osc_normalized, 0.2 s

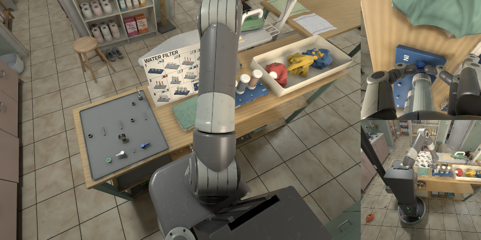R 460 -381 53, 2 -11 -99, 98 21 0, 16, tips 0 -21 158, 30 112 168, 0 18 160, -30 109 169. Base. Head -26 60. Camera 0 127 895, 45 -22 -87, -44 -90 0

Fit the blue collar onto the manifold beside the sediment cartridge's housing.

[-0.005, 0.000, -0.024, 0.000, 0.000, 0.000, 0.98, 0.000, 0.000, 0.000, 0.000, 0.000, 0.000, 0.000, 0.000, 0.000, 0.000, 0.000, 0.000, 0.000, 0.000, 0.000, 0.000, 0.000]
